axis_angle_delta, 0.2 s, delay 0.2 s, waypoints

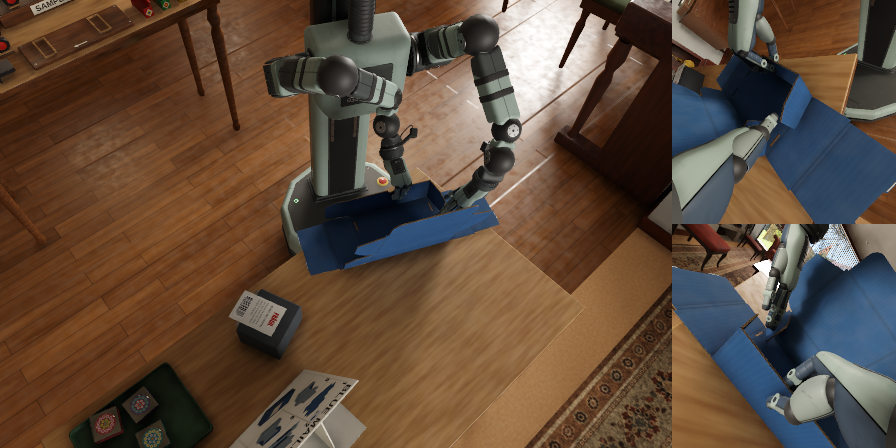R 387 28 832, 9 0 -100, 99 7 9, 0, tips 13 31 104, 18 40 105, 3 40 105, -10 40 102. L 482 191 846, -1 39 -92, -1 92 39, 24, tips 46 -87 63, 22 -119 84, 4 -128 86, -15 -120 85. Base. Camera 1161 -399 2017, -52 16 -84, 28 96 1

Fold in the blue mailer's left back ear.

right position: 0.0 0.1 -0.4; rotation: -0.27 0.81 -0.52 0.2; thumb: 0.6 3.7 -2.3; index: -0.3 -2.2 -1.3; middle: 0.1 -1.1 -0.7; ring: 0.1 -0.5 -0.3
left position: 0.2 0.0 -0.1; rotation: -0.97 -0.19 0.15 0.5; gripper: 2.4; thumb: 0.1 0.0 0.0; index: 0.0 -0.2 -0.3; middle: -0.1 -0.1 0.0; ring: 0.0 -0.2 -0.4
base: 0.0 0.0 0.0
